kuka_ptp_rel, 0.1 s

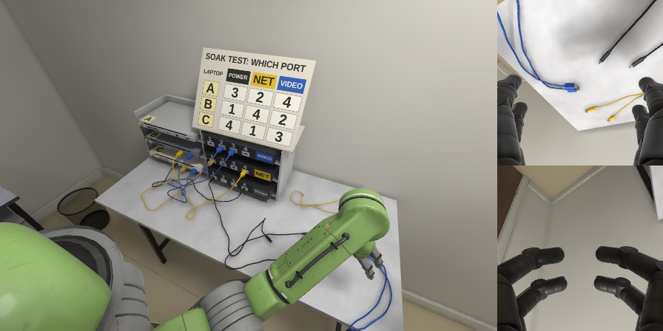R joints 26 -16 83 76 44 -134 -35, 508 -433 1100, 51 -35 -79, 57 82 1, 31, tips 19 -23 130, 18 24 131, -18 23 131, -18 -23 131. L joints -37 -9 76 56 43 -130 -33, 493 -91 969, 31 -14 -94, 42 91 0, 126, tips 19 74 147, 18 -74 147, -18 -74 147, -18 74 147. Torso joints 684. Base. Head 25 41. Camera 109 33 1539, 68 32 -66, 42 -91 0

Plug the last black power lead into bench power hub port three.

R: PTP_REL {A1 -0.77, A2 -0.09, A3 0.16, A4 0.08, A5 -0.49, A6 -0.25, A7 0.46}
R: GRIP(30.6)
L: PTP_REL {A1 0.54, A2 -0.40, A3 0.13, A4 0.35, A5 0.35, A6 0.04, A7 -0.38}
SET_base({forward 3.5, left 10.9, turn_left 1.06})
